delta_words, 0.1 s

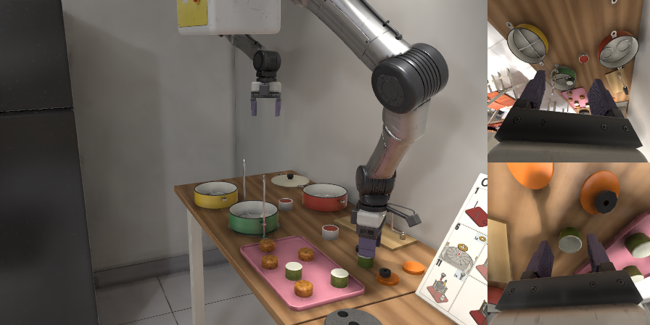R 307 509 1017, 0 100 0, -45 0 -89, 56. L 73 260 1536, -3 99 -14, 98 0 -22, 70. Base. Camera 562, 0 27 96, 100 1 0

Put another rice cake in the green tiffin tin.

R left 1 down 21 tipaway 0 L right 0
